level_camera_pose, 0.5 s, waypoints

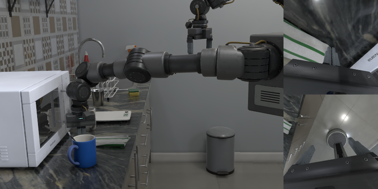R 250 160 1545, 0 100 0, 76 0 65, 110. L -252 467 1327, 0 100 0, -97 0 -24, 2. Camera 482, -1 21 98, 100 3 0
R563540636500600500576500565110 L437617582500600500403500476002

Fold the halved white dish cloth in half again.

R562540636 L446609587495600502400495497000
